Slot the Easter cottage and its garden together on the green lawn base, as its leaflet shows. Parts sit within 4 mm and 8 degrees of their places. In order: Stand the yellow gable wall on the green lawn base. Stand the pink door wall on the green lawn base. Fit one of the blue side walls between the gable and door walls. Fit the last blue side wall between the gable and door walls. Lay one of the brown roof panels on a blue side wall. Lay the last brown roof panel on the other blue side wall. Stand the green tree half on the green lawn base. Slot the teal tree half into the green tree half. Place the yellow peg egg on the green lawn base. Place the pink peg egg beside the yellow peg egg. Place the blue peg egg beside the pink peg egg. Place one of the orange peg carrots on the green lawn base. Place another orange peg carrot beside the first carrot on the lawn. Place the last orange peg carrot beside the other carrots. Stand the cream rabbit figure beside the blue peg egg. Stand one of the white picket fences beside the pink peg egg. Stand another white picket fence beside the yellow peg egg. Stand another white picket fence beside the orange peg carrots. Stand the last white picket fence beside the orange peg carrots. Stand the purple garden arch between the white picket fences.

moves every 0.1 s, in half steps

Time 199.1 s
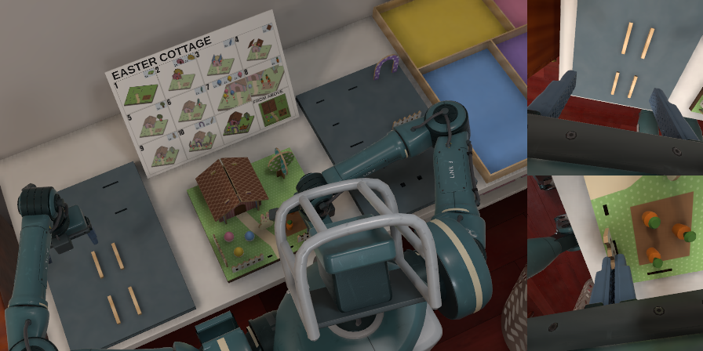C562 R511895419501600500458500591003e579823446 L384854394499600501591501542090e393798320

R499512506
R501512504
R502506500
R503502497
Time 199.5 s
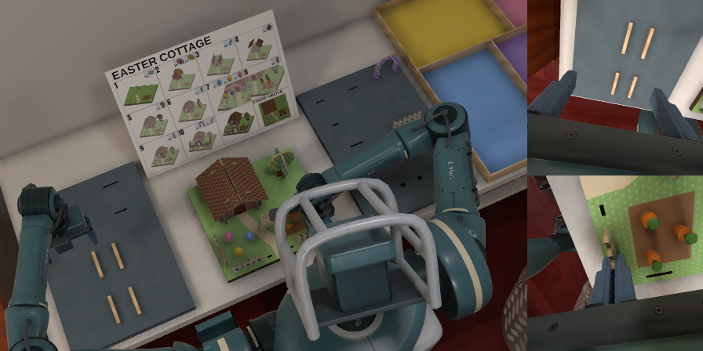C562 R511897420501600500458500591003e579824446 L384854394499600501591501542090e393798320

R503502495
R500506498
R500510500498500500500
R500512502
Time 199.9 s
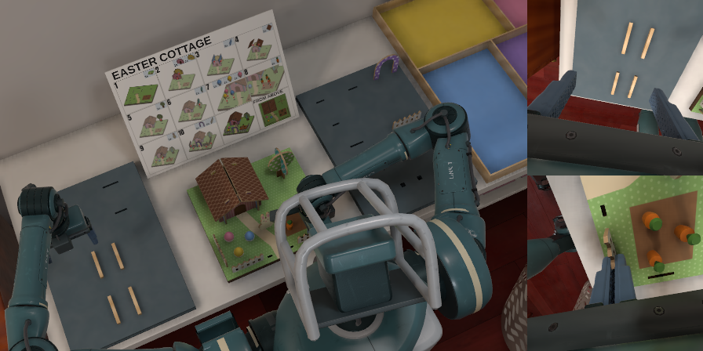C562 R511897419500600501458500591003e579825446 L384854394499600501591501542090e393798319

R500512502
hold
hold
R500502500500500500514
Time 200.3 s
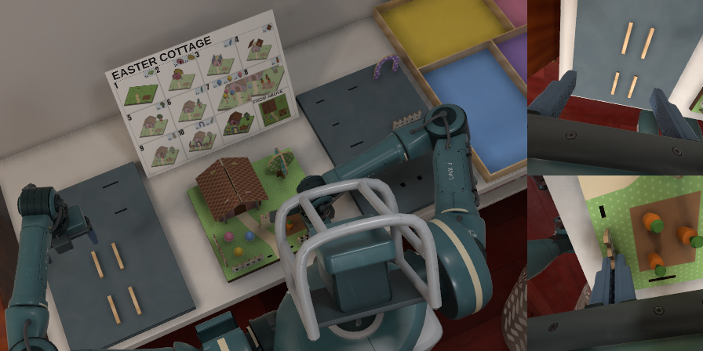C562 R511899420500600500458500591003e579826446 L384854394499600501591501542090e393798319

R500502500500500500512
hold
hold
R500496500
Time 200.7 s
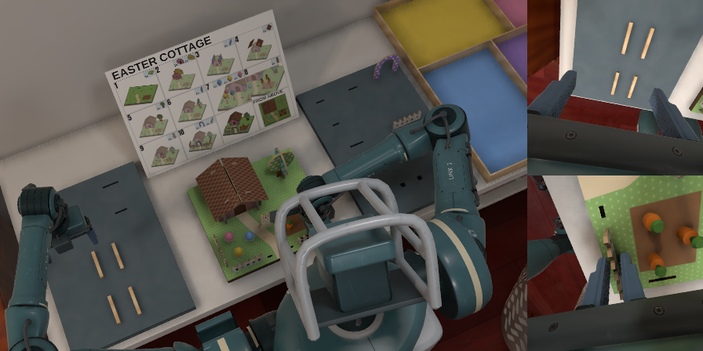C562 R511899420500600500458500591015e579826446 L384854394499600501591501542090e393798320

R500478500
R501458502500500500509
R509446513
R520444528
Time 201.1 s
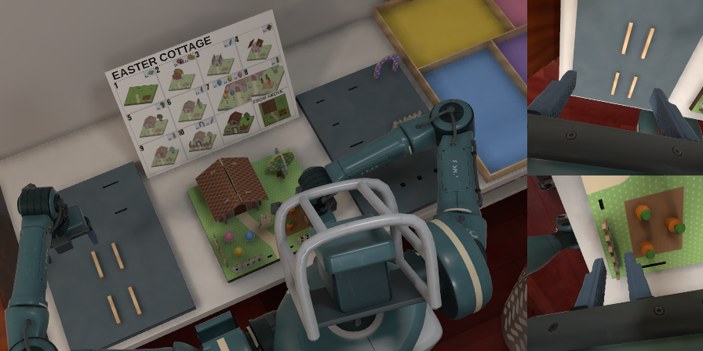C562 R512890422500600500458500591024e581822446 L384854394499600501591501542090e393798320

R535454548
R549466566
R556474572
R562480573e572482477 Le500500500
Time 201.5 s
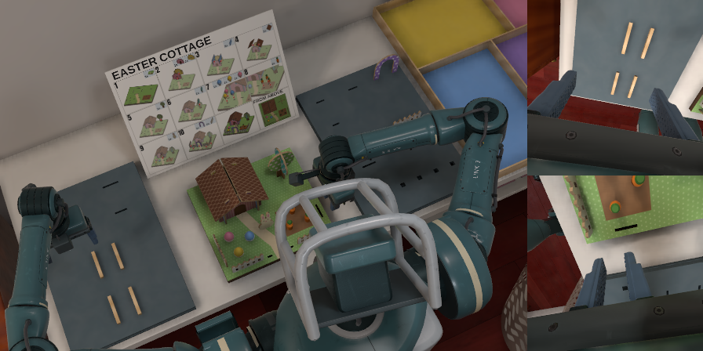C562 R522883434500600500458500591024e596817444 L384854394499600501591501542090e393798320

R564486574e570486474
R564490574e560492474
R561492577
R558490581
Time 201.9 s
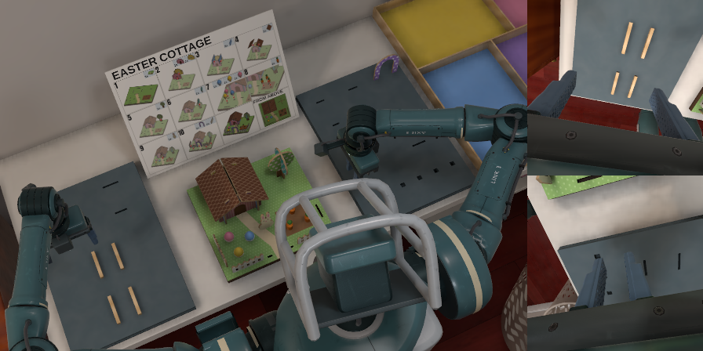C562 R537880452500600499458501591024e609815438 L384854394499600501591501542090e393799319

R560490581
R562492580
R563496578
R561500575
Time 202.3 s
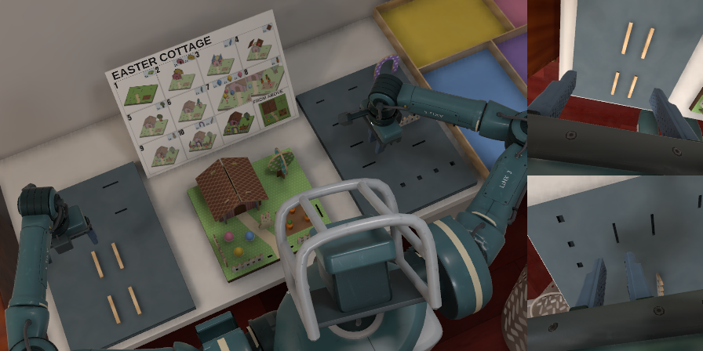C562 R551879470500600499458501591024e616815434 L384854394499600501591501542090e393799319

R561504575
R562504580
R562510580e498500500
R560516575e490500506
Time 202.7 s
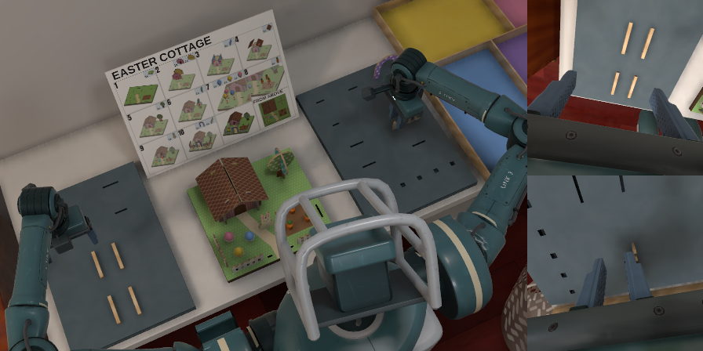C562 R565880487500600499458501591024e617816433 L384854394499600501591501542090e393798319

R552522565e487504509
R541526551
R525534533
R511536515
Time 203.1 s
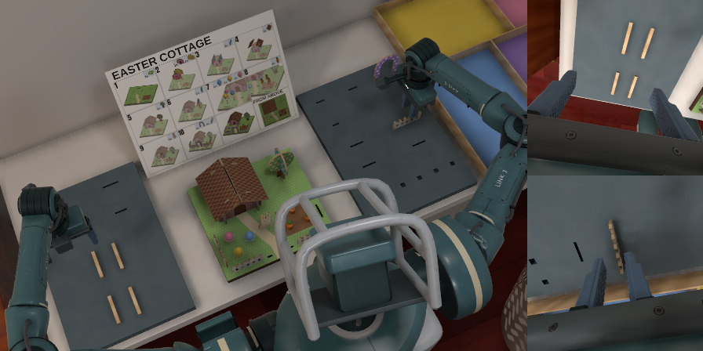C562 R572887497500600499458501591024e614817435 L384854394499600501591501542090e393799319

R503524503
hold
hold
hold
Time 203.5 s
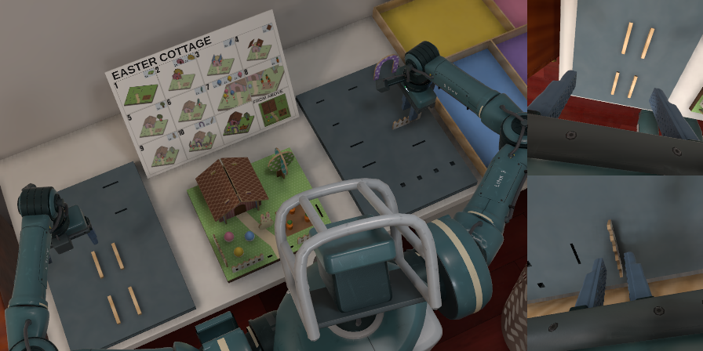C562 R573889497500600500458500591024e614818436 L384854394499600501591501542090e393799319

R500514502
R500528502
R500536502
R500536500
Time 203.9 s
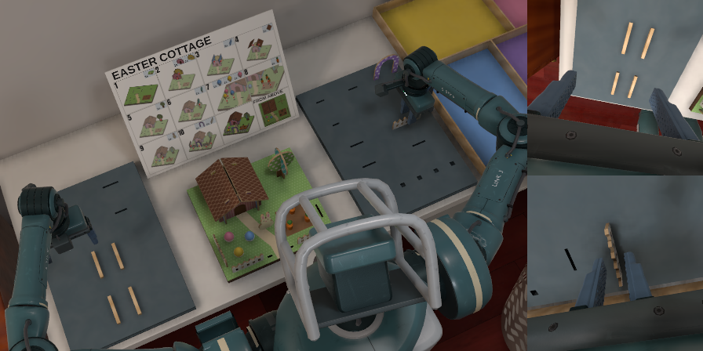C562 R573895497501600500458501591024e613820436 L384854394499600501591501542090e393799320

R500530498
R500522500
R500512500
R498504500
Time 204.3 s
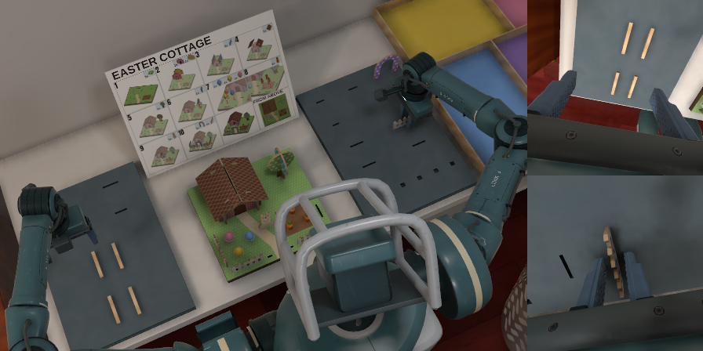C562 R573899497500600500458500591024e612822436 L384854394499600501591501542090e393799320

hold
R500500500500500502476
hold
hold
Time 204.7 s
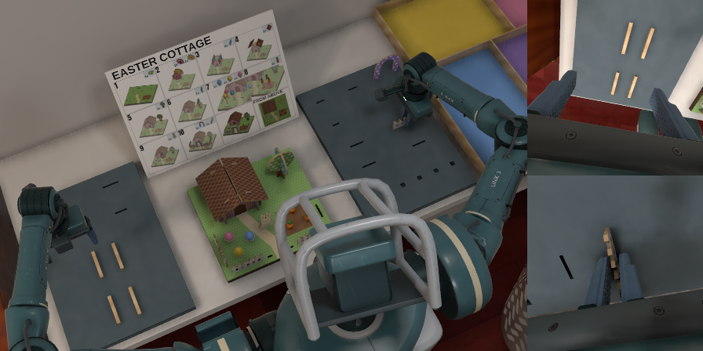C562 R573899497500600500458500591008e612822436 L384854394499600501591501542090e393799320

hold
hold
hold
R500498500
R500488502
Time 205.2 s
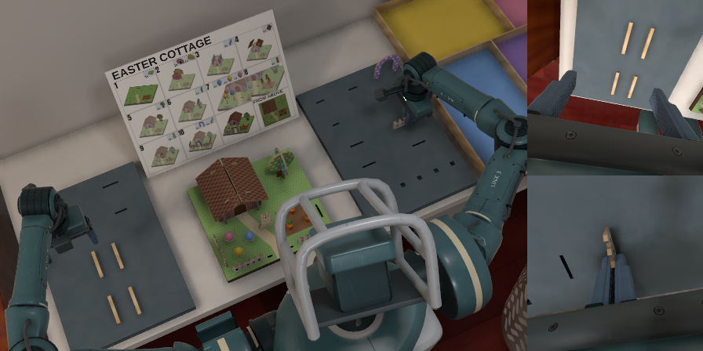C562 R573899497500600500458500591003e612822436 L384854394499600501591501542090e393799320

R498474501
R496458493500498500500
R490448483500494500500
R477456469500484500500
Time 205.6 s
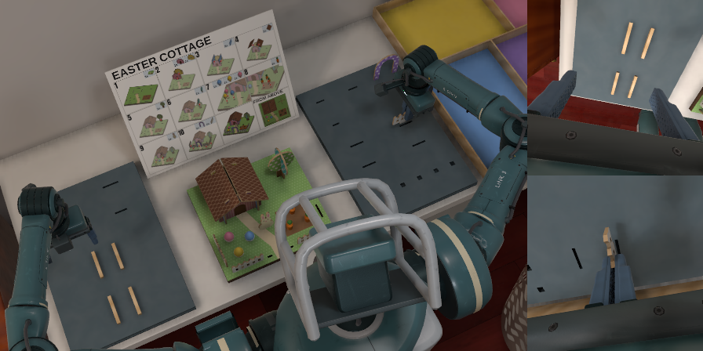C562 R571889495500600500455500589003e614819435 L384854394499600501591501542090e393799320

R461468459500474500500
R454478453498468500500
R451484450498464500500
R450486452500464500500e499488504
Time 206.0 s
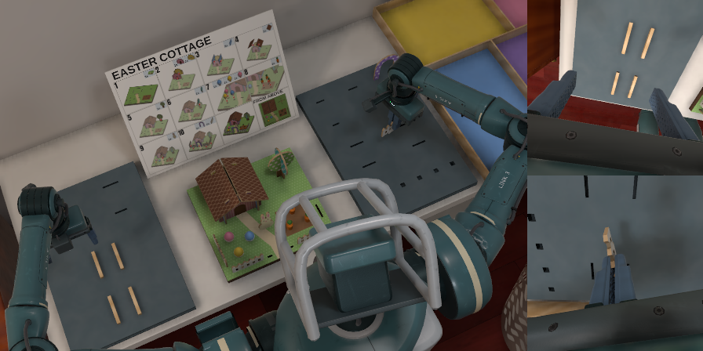C562 R561885484500600500434500575003e616817434 L384854394499600501591501542090e393799320

R454488453500464500500
R456490454500464500500
R457492456500462500500
R457494456498462500500
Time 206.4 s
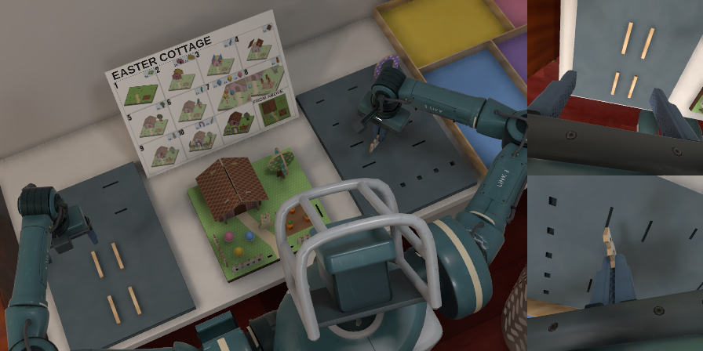C562 R552883475500600500418500557003e615816435 L384854394499600501591501542090e393798320

R457496456498464500500
R457496456500464502500
R458494454500464502500
R460496455500464500500
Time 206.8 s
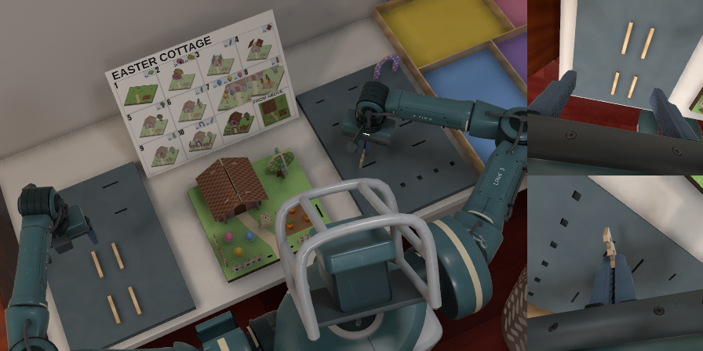C562 R543881465500600500405500532003e612816437 L384854394499600501591501542090e393798320

R459498457500464500500
R457498456498464500500
R455498456498462500500e469494515
R457502456500462500500e467494514
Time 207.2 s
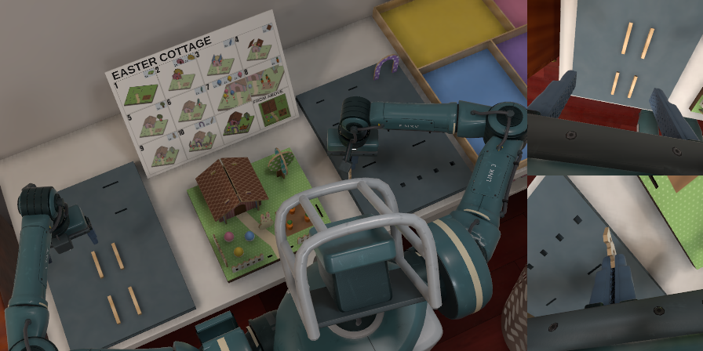C562 R532881454500600500400500500003e606815440 L384854394499600501591501542090e393798320

R458504454500464500500e467500514
R456508452500464500500e466500514
R453510449500464502500
R454516451500466502500
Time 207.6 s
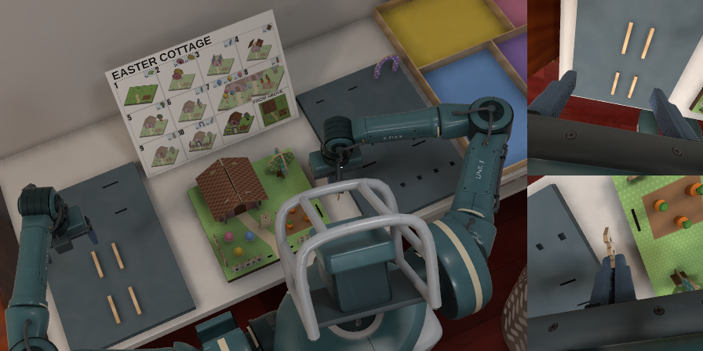C562 R522883443500600500404500472003e598815443 L384854394499600501591501542090e393799319

R457522456500468500500
R467534467500478500500
R477544476498488500500
R491546487
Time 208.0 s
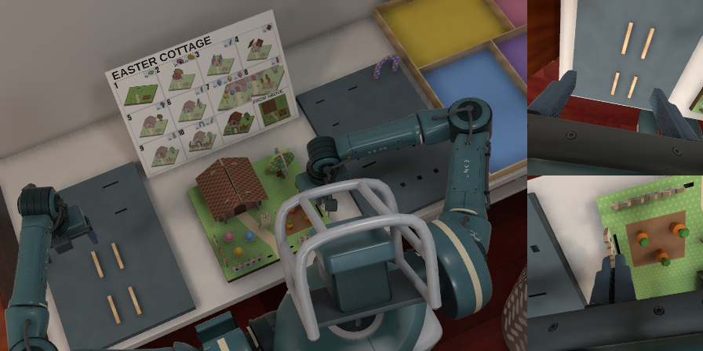C562 R516891437501600499409500459003e589819445 L384854394499600501591501542090e393799320

R499538498
R500520500
hold
R500500500
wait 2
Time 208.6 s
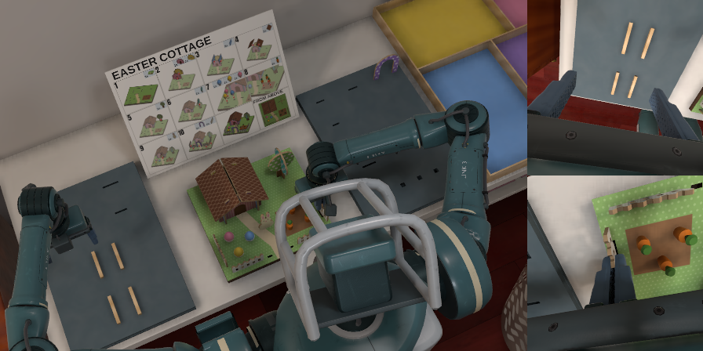C562 R516895437500600499409500459003e589822445 L384854394499600501591501542090e393799320

R498506500
R496512501
R498510500
R502506500
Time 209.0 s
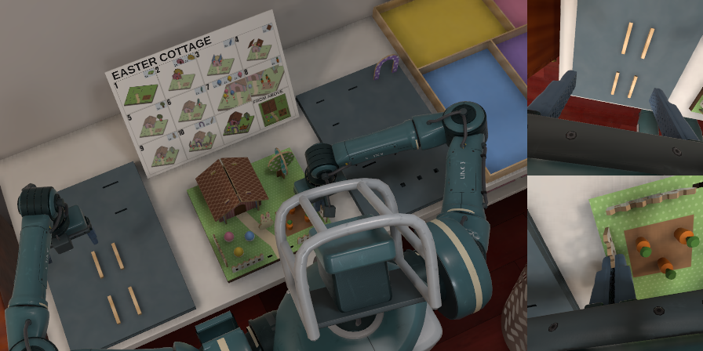C562 R515897437501600499409500459003e588823445 L384854394499600501591501542090e393799320

R506502501
R505500503
R505504503
R503508503502500499500
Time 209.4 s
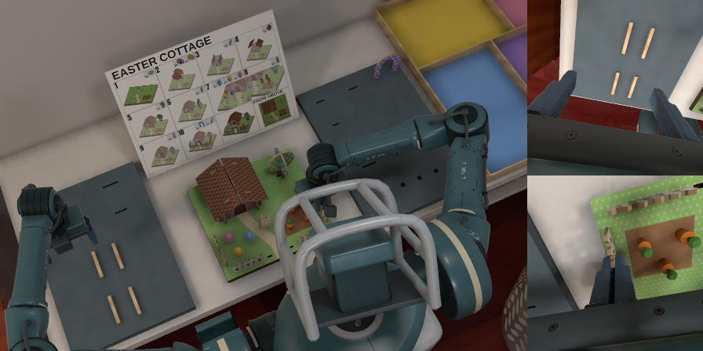C562 R516897437499600499409499459003e589823445 L383854394499600501591501542090e393799319

R501512502
R500514502
R500510502
hold
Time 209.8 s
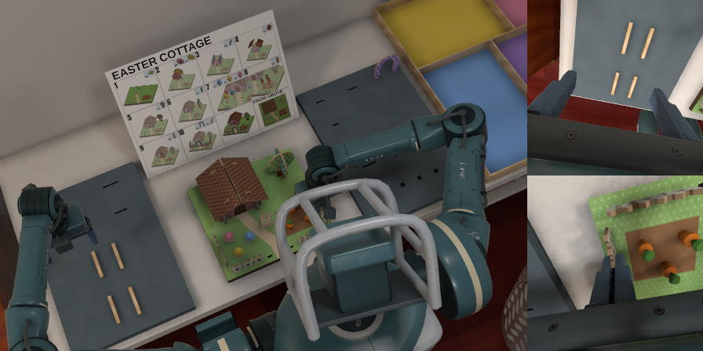C562 R516899437500600500409500459003e588824445 L384854394499600501591501542090e393799320

hold
R500504502500500500515
R500504502500500500512
hold
hold
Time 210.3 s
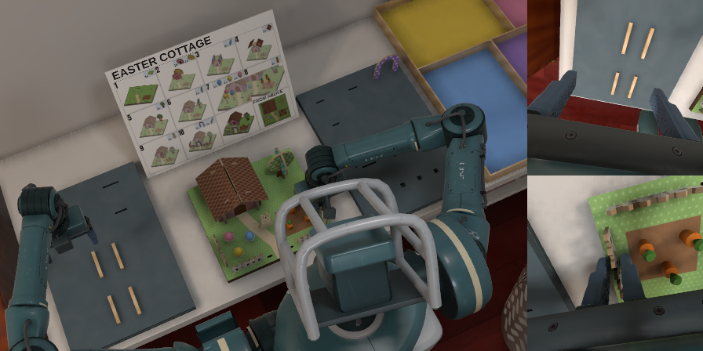C562 R516900437501600499409500459015e588824445 L384854394499600501591501542090e393799320

R500486500
R500464498
R500450500
R500446502502500500500
